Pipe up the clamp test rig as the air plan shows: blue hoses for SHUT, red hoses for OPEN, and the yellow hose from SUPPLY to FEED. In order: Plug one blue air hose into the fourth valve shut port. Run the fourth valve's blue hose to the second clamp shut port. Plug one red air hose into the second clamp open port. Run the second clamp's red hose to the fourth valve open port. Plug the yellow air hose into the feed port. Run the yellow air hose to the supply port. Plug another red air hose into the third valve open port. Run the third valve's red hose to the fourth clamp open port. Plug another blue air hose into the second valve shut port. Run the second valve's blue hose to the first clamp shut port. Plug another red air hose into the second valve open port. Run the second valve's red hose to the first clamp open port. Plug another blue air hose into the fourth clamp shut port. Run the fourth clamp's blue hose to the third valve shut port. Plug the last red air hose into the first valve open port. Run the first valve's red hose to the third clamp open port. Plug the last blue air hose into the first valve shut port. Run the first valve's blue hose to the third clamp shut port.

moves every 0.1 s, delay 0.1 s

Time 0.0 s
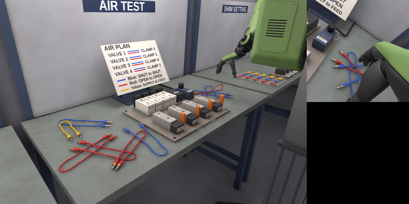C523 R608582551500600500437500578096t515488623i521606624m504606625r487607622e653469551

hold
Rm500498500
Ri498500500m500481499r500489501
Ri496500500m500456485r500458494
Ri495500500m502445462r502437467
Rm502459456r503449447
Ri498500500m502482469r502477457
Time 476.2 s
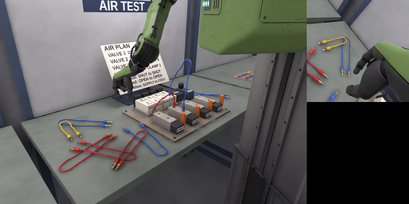C523 R472577450500599514412494547011t520524625i521568625m506533592r491532592e514480482

B500500478
B500500462
Re506503501 B500500449
R502500501 B500500439
B500500432
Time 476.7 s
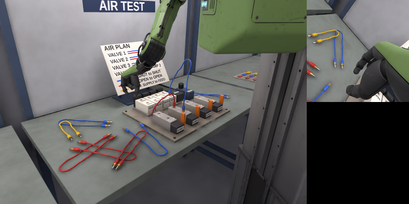C523 R481577459502599514417494556011t520524625i521568625m506533592r491532592e527481486

B500500430
B500500431
B500500436
B500500444
B500500456
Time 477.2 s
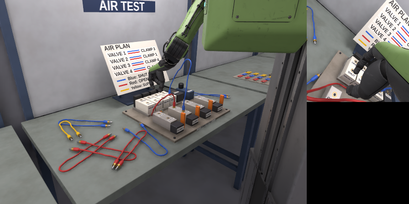C523 R509577476505599513434494575011t520524625i521568625m506533592r491532592e561481490

B500500470
R499499499 B500500486
R498499499e493496502
hold
hold
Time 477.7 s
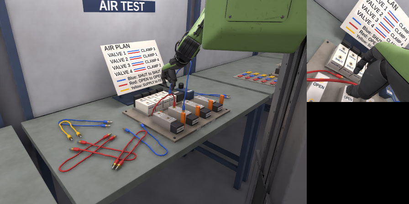C523 R520577480506599512442494581011t520524625i521568625m506533592r491532592e573481490

hold
hold
R500500499500498499500
R498500498500496498500e505503499
R498501497500495498500
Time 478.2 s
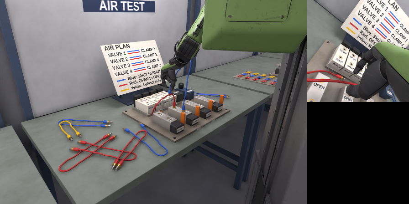C523 R520577480507599512441494580011t520524625i521568625m506533592r491532592e572480490

R498501497500494498500
R497502497500492497500
R496504497500490497500
R495506496499489497500
R494508495498488498500
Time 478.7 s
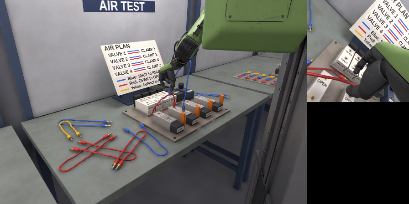C523 R518578479510599513430497572011t520524625i521568625m506533592r491532592e577483489

R493510494496489500500
R493512493494491502500
R494512494494494504500
R495512495494496505500
R497512497494498504500
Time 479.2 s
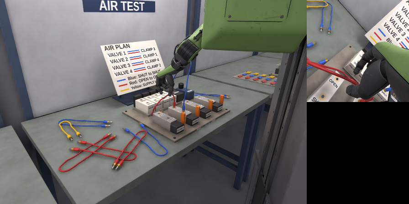C523 R515584475507600507418501558011t520524625i521568625m506533592r491532592e585490485

R498510499494499504500
R498508500496500503500
R499507500497500503500
R500506499497500502500
R500504500498500501500
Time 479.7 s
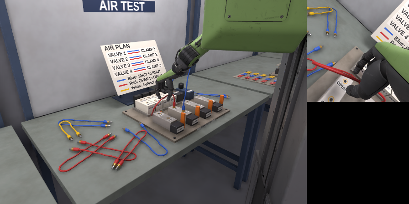C523 R514589474500600498417501556011t520524625i521568625m506533592r491532592e591496481

R500502500499500501500
hold
hold
hold
Rt500516499i500492500
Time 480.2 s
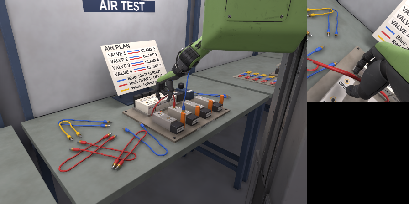C523 R514590474499600496417501556011t520524625i521568625m506533592r491532592e592497481

hold
Ri500492500
Ri500491499
Ri500491499
hold
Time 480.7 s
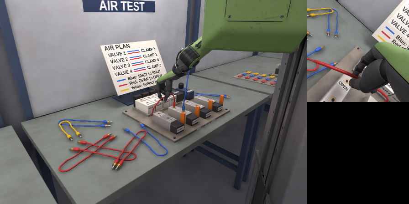C523 R514590474499600496417501556000t520540624i521556625m506533592r491532592e592497481

hold
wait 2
R500498500e499496501
R500492500e499490501
R500485499e500484500
R501483499e500483500
